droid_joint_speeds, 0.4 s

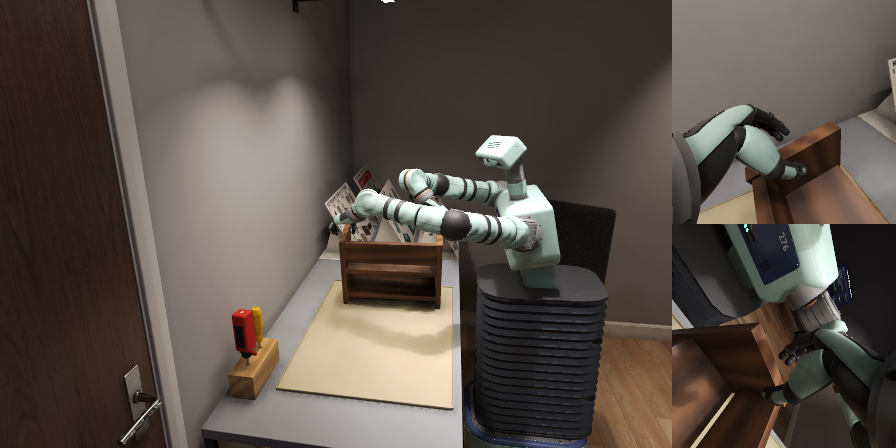R joints 121 6 -60 57 -81 114 39, 352 209 280, -1 36 -93, -100 -3 0, 45, tips 12 11 105, 17 68 106, 3 68 105. L joints 109 72 -83 76 -80 54 -157, 678 224 279, 2 -57 -82, -100 -3 0, 45, tips 12 -11 105, 17 -68 106, 4 -68 105. Torso joints 170. Base. Camera 345 1796 821, 21 -93 -31, -98 -21 -4

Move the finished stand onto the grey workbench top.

[-0.13, 0.00, -0.04, 0.13, -0.02, -0.14, 0.07, 0.44, 0.000, 0.000, 0.000, 0.000, 0.000, 0.000, 0.000, 0.000, 0.000, -0.11, -0.01, 0.00, 0.06, 0.00, -0.10, 0.02, 0.45, 0.000, 0.000, 0.000, 0.000, 0.000, 0.000, 0.000, 0.000, 0.000, 0.000, 0.000, 0.000, 0.000]
